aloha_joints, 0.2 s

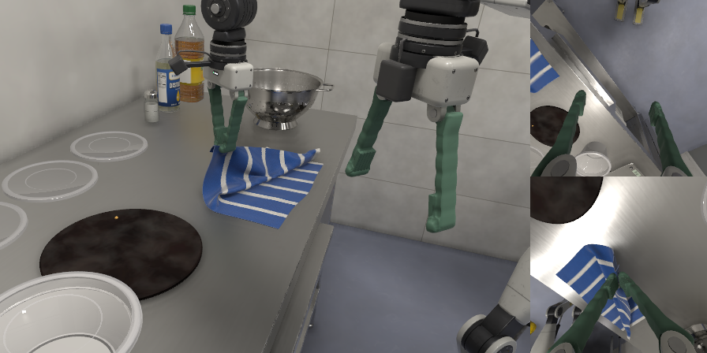R joints 130 42 -120 79 -71 13 -62, 627 -428 90, 0 0 -100, 16 -99 1, 2. L joints 132 -7 -104 68 -81 20 164, 586 -27 184, 0 0 -100, 0 100 0, 124. Torso joints 458. Camera 949 301 421, -44 -78 -45, -88 46 7
[2.308, -0.117, -1.811, 1.186, -1.417, 0.341, 2.869, 1.00, 2.267, 0.732, -2.091, 1.384, -1.234, 0.223, -1.089, 0.01, 0.458]

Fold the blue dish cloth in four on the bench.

[2.307, -0.116, -1.811, 1.187, -1.417, 0.340, 2.869, 1.00, 2.288, 0.686, -2.083, 1.417, -1.246, 0.240, -1.176, 0.00, 0.458]
